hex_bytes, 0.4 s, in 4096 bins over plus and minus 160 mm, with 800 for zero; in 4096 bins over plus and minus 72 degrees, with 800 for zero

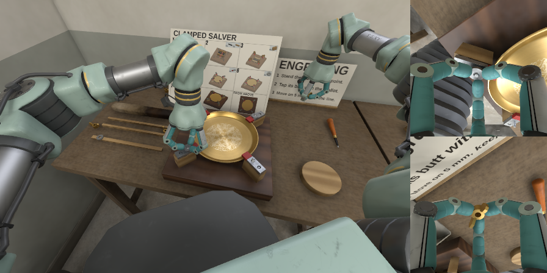R 402 409 559, 0 100 0, 29 0 -96, 13, tips 0 -16 133, 13 7 133, -11 6 132. L -47 387 291, -4 98 -20, 21 21 96, 17, tips 0 14 132, 18 -8 132, -12 -8 133. Base. Head -17 49. Camera 1283, 0 76 66, 100 0 0

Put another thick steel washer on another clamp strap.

800800800800800800FF8800800800800800800800800800809805820800800800FD4800800800800800800800800800800800800800800
